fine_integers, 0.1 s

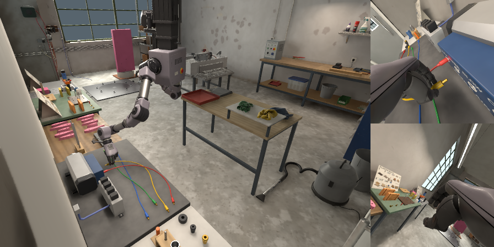R 538 -275 385, 66 -1 -75, 75 1 66, 37, tips 15 21 125, 23 73 125, 5 73 125, -11 40 66, -27 38 59. L 128 630 57, 3 5 -100, 90 -43 0, 8, tips 15 -34 124, 21 -58 125, 5 -56 124, -12 -42 56, -28 -39 51. Base. Camera -829 1405 989, 38 -79 -48, -90 -44 1
53837,-27491,38501,17929,18095,6645,3692,1514,2094,12451,2282,7298,12548,500,7274,12505,-1130,4005,6617,-2704,3759,5929,12771,63028,5682,-26328,-16614,-810,826,1534,-3378,12355,2146,-5845,12476,500,-5561,12434,-1171,-4217,5574,-2759,-3941,5087,0,0,0

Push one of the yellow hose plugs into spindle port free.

53826,-27528,38523,17931,18093,6642,3748,1460,2039,12464,2239,7320,12550,500,7291,12510,-1133,3998,6653,-2701,3757,5859,12292,64475,5681,-26176,-16817,-727,0,1711,-4935,11834,2044,-5021,12183,500,-4877,12119,-1158,-4221,5566,-2736,-3949,5080,-1,-10,0
